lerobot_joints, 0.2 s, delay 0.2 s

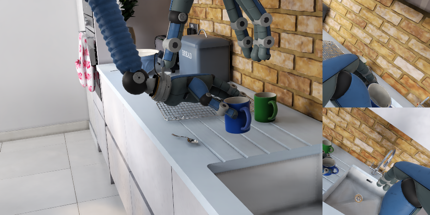R joints 156 2 -2 115 6 -4 -8, 685 -286 357, 0 0 -100, 100 0 0, 154, tips 26 -17 196, 37 167 198, 7 168 200, -22 168 194. L joints 101 0 24 86 8 56 45, 891 17 130, 62 -65 -45, -73 -69 -2, 70, tips 26 -26 198, 36 -121 200, 7 -123 200, -22 -119 193. Torso joints 452. Camera 360 -1053 496, 26 92 -29, 96 -28 -6
{"right_j1.pos": 156.1, "right_j2.pos": 1.9, "right_j3.pos": -1.6, "right_j4.pos": 115.1, "right_j5.pos": 6.0, "right_j6.pos": -3.6, "right_j7.pos": -8.4, "right_grip.pos": 100, "right_thumb_x.pos": 26.4, "right_thumb_y.pos": -17.2, "right_thumb_z.pos": 196.4, "right_index_x.pos": 37.1, "right_index_y.pos": 167.0, "right_index_z.pos": 198.5, "right_middle_x.pos": 7.0, "right_middle_y.pos": 167.8, "right_middle_z.pos": 199.6, "right_ring_x.pos": -22.1, "right_ring_y.pos": 168.4, "right_ring_z.pos": 193.7, "left_j1.pos": 100.8, "left_j2.pos": 0.0, "left_j3.pos": 24.1, "left_j4.pos": 86.0, "left_j5.pos": 7.8, "left_j6.pos": 55.9, "left_j7.pos": 45.1, "left_grip.pos": 46, "left_thumb_x.pos": 26.3, "left_thumb_y.pos": -26.4, "left_thumb_z.pos": 198.1, "left_index_x.pos": 36.4, "left_index_y.pos": -121.1, "left_index_z.pos": 199.9, "left_middle_x.pos": 6.6, "left_middle_y.pos": -123.5, "left_middle_z.pos": 199.7, "left_ring_x.pos": -21.9, "left_ring_y.pos": -118.8, "left_ring_z.pos": 193.2, "t1.pos": 451.7}

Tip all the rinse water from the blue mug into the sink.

{"right_j1.pos": 156.1, "right_j2.pos": 2.0, "right_j3.pos": -1.6, "right_j4.pos": 115.1, "right_j5.pos": 6.0, "right_j6.pos": -3.6, "right_j7.pos": -8.4, "right_grip.pos": 100, "right_thumb_x.pos": 26.3, "right_thumb_y.pos": -17.2, "right_thumb_z.pos": 196.4, "right_index_x.pos": 37.1, "right_index_y.pos": 167.0, "right_index_z.pos": 198.5, "right_middle_x.pos": 7.0, "right_middle_y.pos": 167.8, "right_middle_z.pos": 199.6, "right_ring_x.pos": -22.1, "right_ring_y.pos": 168.4, "right_ring_z.pos": 193.7, "left_j1.pos": 101.5, "left_j2.pos": -12.9, "left_j3.pos": 26.5, "left_j4.pos": 79.5, "left_j5.pos": 29.7, "left_j6.pos": 56.0, "left_j7.pos": 26.2, "left_grip.pos": 36, "left_thumb_x.pos": 27.3, "left_thumb_y.pos": -49.4, "left_thumb_z.pos": 194.1, "left_index_x.pos": 36.2, "left_index_y.pos": -106.4, "left_index_z.pos": 197.7, "left_middle_x.pos": 7.0, "left_middle_y.pos": -116.5, "left_middle_z.pos": 198.4, "left_ring_x.pos": -21.7, "left_ring_y.pos": -116.4, "left_ring_z.pos": 192.8, "t1.pos": 451.8}
